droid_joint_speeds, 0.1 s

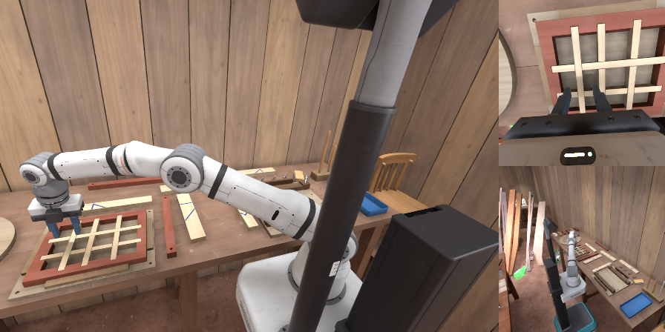R joints -65 63 41 -5 73 65, 400 673 93, 10 1 -100, 2 -100 -1, 42. Torso joints 500. Base. Camera -291 395 626, 83 -35 -43, -35 -93 9

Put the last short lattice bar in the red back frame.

[0.05, -0.54, 0.49, 0.19, 0.11, -0.10, 0.45, 0.000, 0.000, 0.000, 0.00]
